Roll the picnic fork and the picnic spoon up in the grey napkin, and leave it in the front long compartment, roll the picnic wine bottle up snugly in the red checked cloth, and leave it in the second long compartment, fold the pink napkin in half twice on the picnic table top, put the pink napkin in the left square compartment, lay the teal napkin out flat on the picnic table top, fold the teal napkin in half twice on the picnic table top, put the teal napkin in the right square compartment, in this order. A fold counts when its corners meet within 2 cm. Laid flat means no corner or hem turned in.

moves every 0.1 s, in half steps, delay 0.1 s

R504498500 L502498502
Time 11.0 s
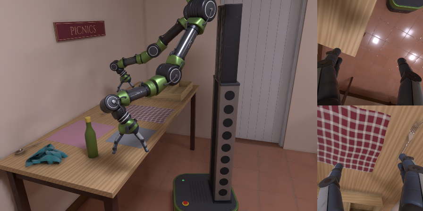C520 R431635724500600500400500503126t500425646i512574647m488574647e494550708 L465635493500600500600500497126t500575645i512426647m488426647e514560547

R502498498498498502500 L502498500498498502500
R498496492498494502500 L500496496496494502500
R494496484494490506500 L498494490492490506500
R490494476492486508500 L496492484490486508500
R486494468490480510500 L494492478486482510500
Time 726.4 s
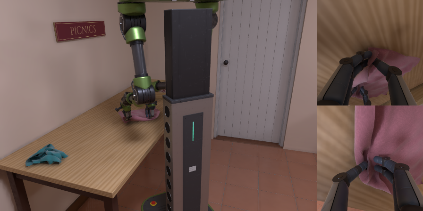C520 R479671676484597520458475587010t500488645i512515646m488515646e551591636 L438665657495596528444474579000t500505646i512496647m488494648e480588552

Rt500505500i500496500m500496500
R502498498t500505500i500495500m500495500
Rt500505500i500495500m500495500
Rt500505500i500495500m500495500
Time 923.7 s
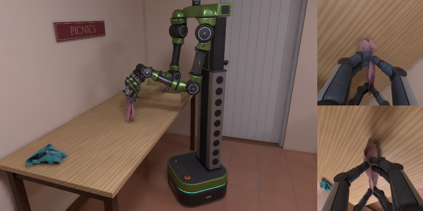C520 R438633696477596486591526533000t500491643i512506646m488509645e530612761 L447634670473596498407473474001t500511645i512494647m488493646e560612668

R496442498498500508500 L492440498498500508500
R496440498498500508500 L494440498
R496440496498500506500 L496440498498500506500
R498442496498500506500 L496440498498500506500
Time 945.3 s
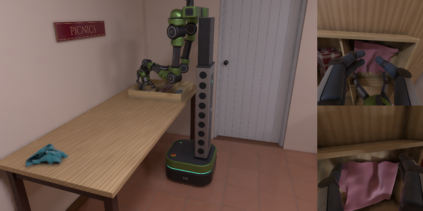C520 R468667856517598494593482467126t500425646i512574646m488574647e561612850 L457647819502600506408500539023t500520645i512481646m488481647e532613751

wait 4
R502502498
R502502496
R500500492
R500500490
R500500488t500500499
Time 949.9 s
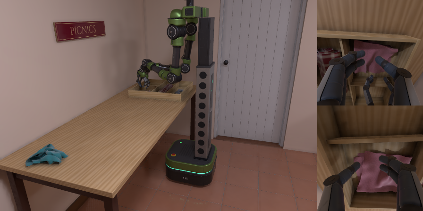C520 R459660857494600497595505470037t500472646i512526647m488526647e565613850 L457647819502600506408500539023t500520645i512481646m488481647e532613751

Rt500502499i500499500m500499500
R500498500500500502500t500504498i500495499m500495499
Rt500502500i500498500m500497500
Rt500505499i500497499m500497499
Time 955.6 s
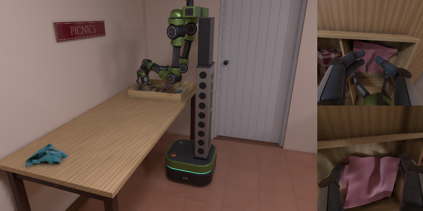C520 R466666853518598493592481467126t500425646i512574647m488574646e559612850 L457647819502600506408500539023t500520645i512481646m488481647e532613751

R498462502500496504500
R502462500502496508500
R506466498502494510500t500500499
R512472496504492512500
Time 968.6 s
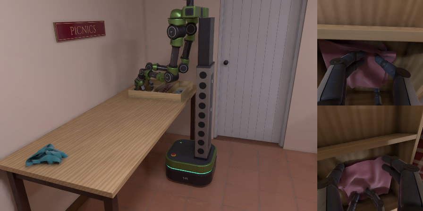C520 R469666853520597484589475461089t500429645i512534647m488535647e560612850 L449670828503600508409499541022t500520646i512481647m488481647e526612757

R496500484t500500501
R496500486t500499501 Lt500501500
R498500490498498502500
hold
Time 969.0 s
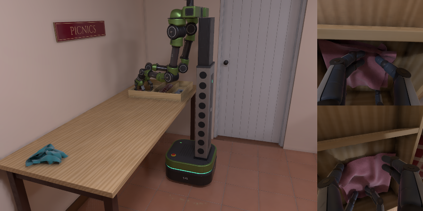C520 R468666851520597484589475463090t500427646i512534647m488535647e559612850 L449670828503600508409499541022t500520646i512481647m488481647e526612757

Rt500501500
Rt500499499
R502500500500500498500t500496497 Lt500501500
Li500498501
Rt500497497
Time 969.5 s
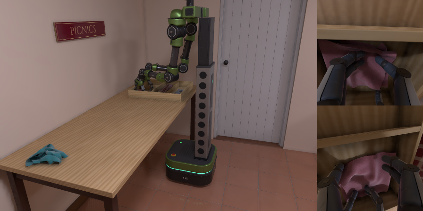C520 R468666851520597484590475463092t500426645i512534647m488535647e559612850 L449670828503600508409499541023t500521646i512481647m488481647e526612757

Rt500502500
Rt500504502
hold
hold
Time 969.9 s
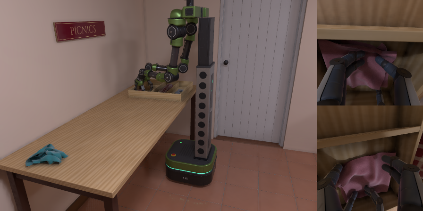C520 R468666851520597484590475463091t500426644i512534647m488535647e559612850 L449670828503600508409499541023t500521646i512481647m488481647e526612757

hold
R500498498
R500494496
R498492494500498502500 Lt500500499
R498490494
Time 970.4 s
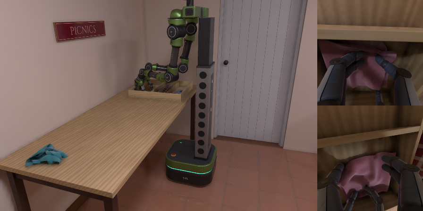C520 R468666850520597484590475463090t500428645i512534647m488535647e559612850 L449670828503600508409499541023t500521645i512481647m488481647e526612757

R498490494498496502500
R498490494 L502502500t500500501i500498500
R498490492 Lt500501501i500499500m500501500
R498490492498498500500 Lt500498499i500503499m500503499
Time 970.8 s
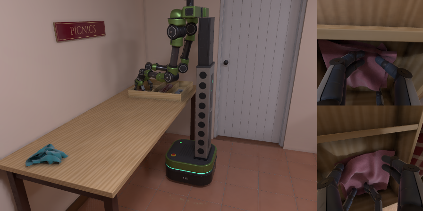C520 R468664850519597484590476465090t500428645i512534647m488535647e559612850 L449670828503600508409499541023t500521645i512481646m488481647e526612757

R500492492498498502500 L502504500t500494498i500507499m500506499
R500492494498498502500
L502502498i500505499
Lt500499500i500502500
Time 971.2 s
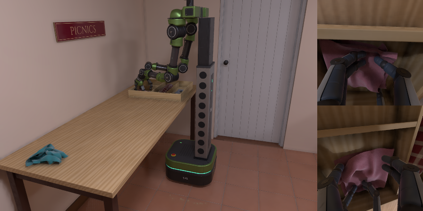C520 R467663848519597483591476466090t500428645i512534647m488535647e559612850 L449670828503600508409499541013t500516644i512485645m488486646e526612757

R502498498 L502502498t500501501
Lm500499500
L502504500t500502501i500500501
hold
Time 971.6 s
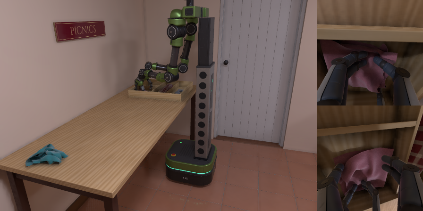C520 R467663848519597483591476466090t500428645i512534647m488535647e559612850 L449670828503600508409499541013t500516644i512486645m488486646e526612757

Li500499501m500499501
hold
R500500500 Lt500502501
R502502502 L502502498
R502504506500500498500
R506508512500502498500
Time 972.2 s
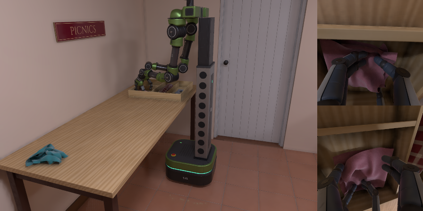C520 R467663848519597483591476466090t500428645i512534647m488535647e559612850 L449670828503600508409499541015t500518645i512486646m488485647e526612757

R508508516502502498500
R510506520
R510504522504502498500
R510500526504504498500
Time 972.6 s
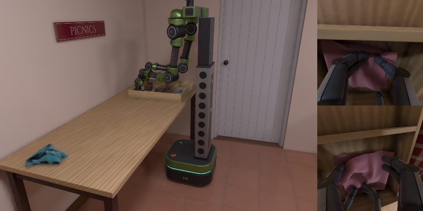C520 R468665851520597483590475465090t500428645i512534647m488535647e559612850 L449670828503600508409499541015t500518645i512486646m488485647e526612757

R510498526
R508496522504502500500 L500504500
R508494516
R506488510502500504500
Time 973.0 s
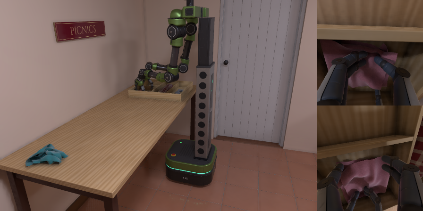C520 R470664855520597485590475463090t500428645i512534647m488535647e560612851 L449670828503600508409499541015t500518645i512486646m488485647e526612757

R506484506502500504500
R506480502502500506500 L502502498
R506476502502500506500
R506472500502498506500 L502504498
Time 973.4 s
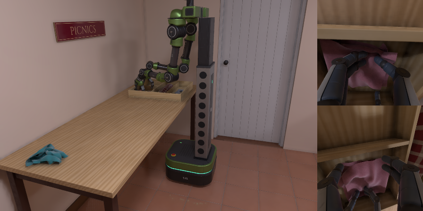C520 R471662856518597486590478463090t500428645i512534647m488535647e563613850 L449670828503600508409499541015t500518645i512486646m488485647e526612757

R506470500502498506500
R506472498
R504478498502500504500
hold
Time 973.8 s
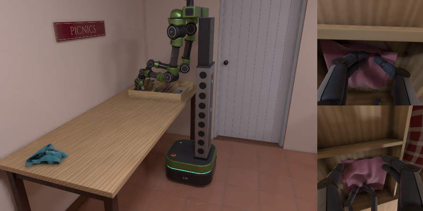C520 R471657856515598487591481463090t500428645i512534647m488535647e564613850 L449670828503600508409499541015t500518645i512486646m488485647e526612757

hold
hold
L502498500
L502490498
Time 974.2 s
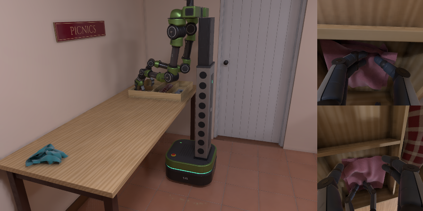C520 R471656856514598487591482463090t500428645i512534647m488535647e565613850 L449670828503600508409499541015t500518645i512486646m488485647e526612757

L502482498
R502498500 L502470498
L502462498
L500456500t500502500i500496500m500496500
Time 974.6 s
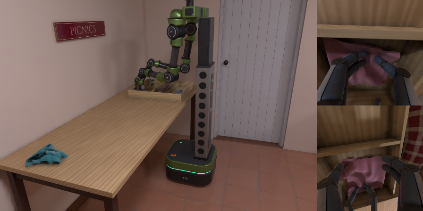C520 R471656857514598487591482463090t500428645i512534647m488535647e565613850 L449666828503600508409499541016t500519645i512485646m488485647e526612757

L496454500
L490454498
L488456496
L488460494500498500500
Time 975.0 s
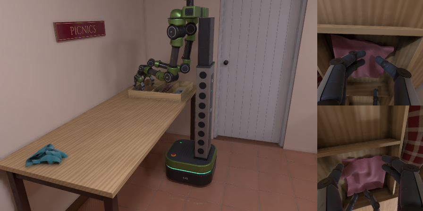C520 R471656857514598487591482463090t500428645i512534647m488535647e565613850 L448659828503600508409499541022t500520645i512481646m488481647e525612758

L490466494
L494478496
L498488498
hold
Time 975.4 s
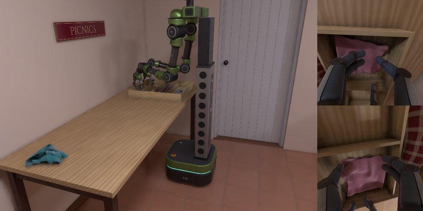C520 R471656857514598487591482463090t500428645i512534647m488535647e565613850 L446655828503600509409499541022t500520645i512481646m488481647e524612758

hold
hold
R492500500502498502500t500509500i500492500m500492500
R482502502502496506500t500512500i500488500m500488500
R468504504506492510500t500512500i500488500m500488500
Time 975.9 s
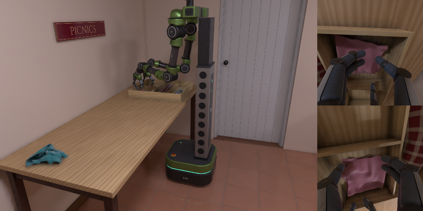C520 R470657857513598488592483464077t500435646i512529647m488529647e564613850 L446654828503600508409499541022t500520645i512481646m488481647e524612758

R458508506508488514500t500511500i500495500m500495500
R456512507510486516500t500512500i500496500m500496500
R458516506510486518500t500512500i500498500
R466516506510486516500t500511500
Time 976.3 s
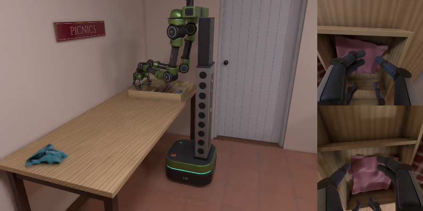C520 R463659858506600494595492470056t500449646i512522647m488522647e562612850 L446654828503600508409499541022t500520645i512481646m488481647e524612758

R472518504510488514500t500512500
R476518506506488510500t500512500
R480522506504490504500t500512500
R484524506502492500500t500512500
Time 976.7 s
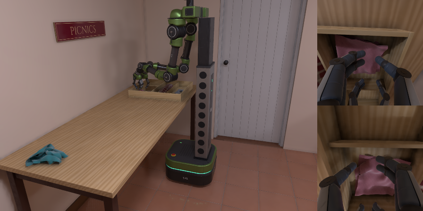C520 R458662859501600498597499477042t500463646i512521647m488521647e561612850 L446654827503600508409499541022t500520645i512481646m488481647e524612758

R488526504502492498500t500512500
R492528500
R498528500t500503499i500497499m500497499
R502524498t500503500i500501500m500499500
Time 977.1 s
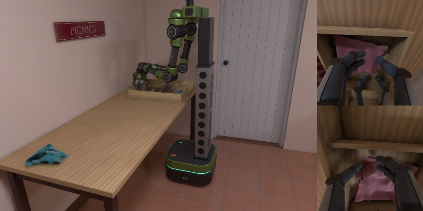C520 R456667860502600499598498480030t500474646i512521647m488521647e559612851 L446654828503600508409499541022t500520645i512481646m488481647e524612758

R504518498t500504499i500498499m500498499
R504512498t500509498i500495499m500495499
R502506500t500501500i500499500m500501500
Rt500504499i500497499m500496499
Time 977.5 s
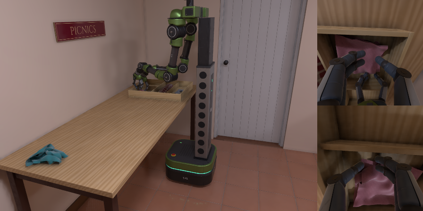C520 R456669860502600499598498480021t500480644i512517646m488518646e559612851 L446654827503600508409499541022t500520645i512481646m488481647e524612758

Rt500498501i500504501m500504501
Rm500503501
hold
hold
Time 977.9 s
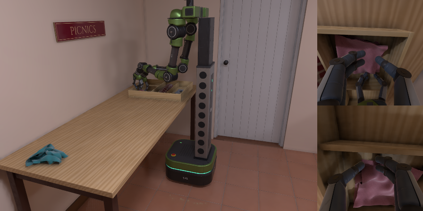C520 R456669860502600499598498480026t500478645i512521646m488521647e559612851 L446654827503600508409499541022t500520645i512481646m488481647e524612758

R502502498
R502504498
R502506498
R502506500
R502506500
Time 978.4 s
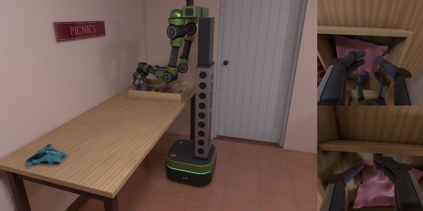C520 R456670860502600499598498480026t500478645i512521647m488521646e559612851 L446654828503600508409499541022t500520645i512481646m488481647e524612758

hold
hold
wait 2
Rt500504500i500495500m500496500
hold
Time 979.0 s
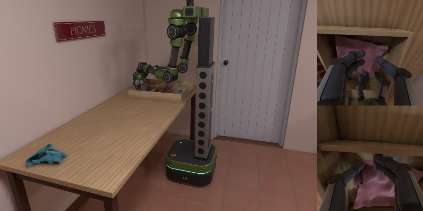C520 R456670860502600499598498480026t500478645i512521647m488521646e559612851 L446654827503600508409499541022t500520645i512481646m488481647e524612758

Ri500495500
Rt500504501i500495500m500496501
Rt500504501i500495500
Rt500504500i500495500m500496501
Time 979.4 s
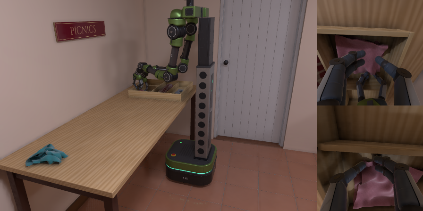C520 R456670860501600499598498480017t500483645i512515647m488517646e559612851 L446654827503600508409499541022t500520645i512481646m488481647e524612758

Rt500506500i500495500m500495500
R502504500t500506500i500495500m500495500
Ri500495500m500495500
Rt500506500i500495500m500495500
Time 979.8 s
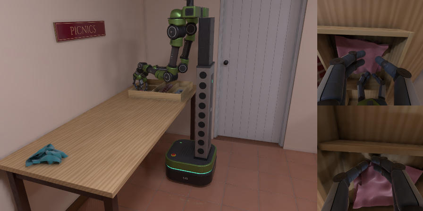C520 R456670860501600499598498480006t500488646i512510647m488513647e559612851 L446654827503600508409499541022t500520645i512481646m488481647e524612758

Rt500506500i500495500m500495500
Rt500506500i500495500m500495500
Rt500506500i500494500m500495500
Rt500506500m500494500
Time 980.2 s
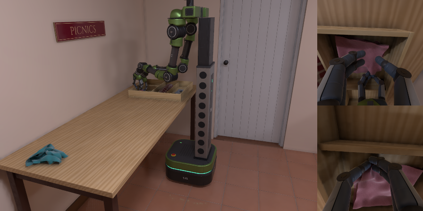C520 R456670860501600499598498480000t500494646i512505647m488510647e559612851 L446654827503600508409499541022t500520645i512481646m488481647e524612758

Rt500503499i500498499m500498499
Rt500508496i500494497m500494498
Rt500512494i500490496m500491496
Rt500514493i500488495m500489496
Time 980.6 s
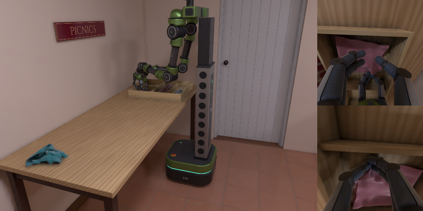C520 R456670860501600499598498480000t500496646i512503647m488508647e559612851 L446654827503600508409499541022t500520645i512481646m488481647e524612758

Ri500489495
R502498500
R502498498
R504498498500502500500
R504494496
R506488494502504502500
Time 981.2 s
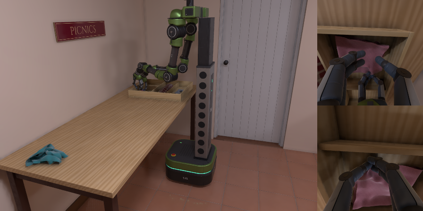C520 R456670860502600499598498480000t500496646i512502647m488508647e559612851 L446654828503600508409499541022t500520645i512481646m488481647e524612758

R506482494502504502500
R506480494502504502500
R506480494502504502500
R506480494502504502500
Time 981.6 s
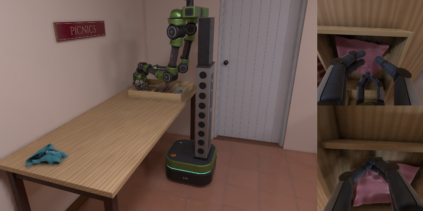C520 R457667859501600500597499477000t500496646i512502647m488508647e560612850 L446654827503600508409499541022t500520645i512481646m488481647e524612758

R506482494500504500500
R506484496500504500500
R504488496
hold
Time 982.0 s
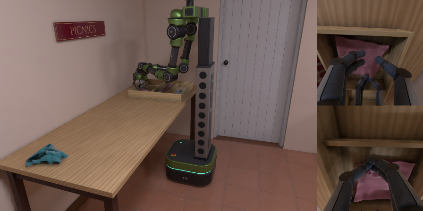C520 R458664858500600500597500475000t500496646i512502647m488508647e561612850 L446654827503600508409499541022t500520645i512481646m488481647e524612758

hold
hold
R502496496 L502496496
R500494490500502500500 L500492492
R500494484 L498488488
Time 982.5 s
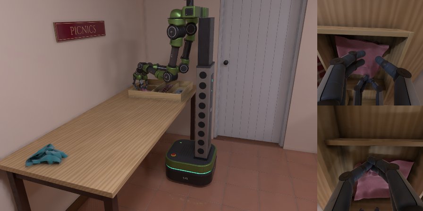C520 R458664858500600500597500475000t500496646i512502647m488508647e561612850 L446654827503600508409499541022t500520645i512481646m488481647e524612758

R498492480 L496486484
R498492478500502500500 L496484482
R496492476 L496484482
R496492476500504500500 L496484482
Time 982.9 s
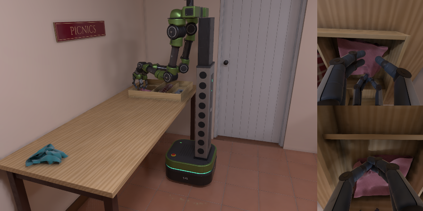C520 R457663855500600500596500474000t500496646i512502647m488508647e560612849 L445652825503600509409499541022t500520645i512481646m488481647e524612757

R496492476 L496484482
R498492476 L496482482
R498492478500502500500 L496484484
R500492480500502502500 L496486486
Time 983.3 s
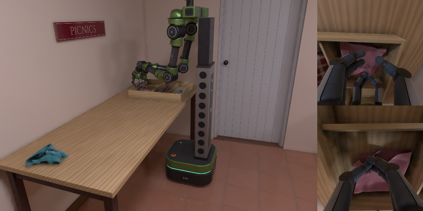C520 R456662851500600500596500472000t500496646i512502647m488508647e559612849 L444650822503600509409499541022t500520645i512481646m488481647e525612757

R500494484 L496488488
R500496490500502500500
hold
hold
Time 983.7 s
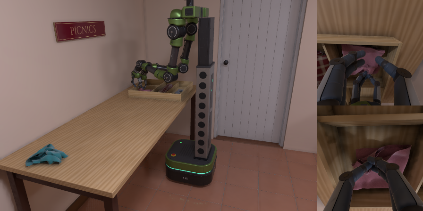C520 R456661848500600500596500471000t500496646i512502647m488508647e559612848 L444648820503600509409499541022t500520645i512481646m488481647e524612757

hold
R502502502
R502504506
R500508510
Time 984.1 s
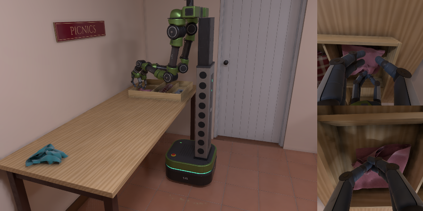C520 R456661849500600500596500471000t500496646i512502647m488508647e559612848 L444648820503600508409499541022t500520645i512481646m488481647e524612757

R500510514
R498510516
R498510518
R498510518
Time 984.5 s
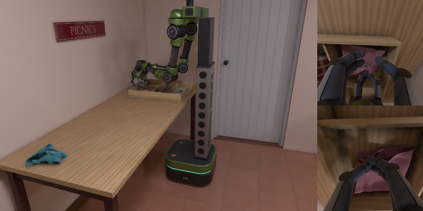C520 R455663851500600500596500471000t500496646i512502647m488508647e558612849 L444648820503600508409499541022t500520645i512481646m488481647e524612757

R498510518500498502500
R500512518
R500512518
R500510516
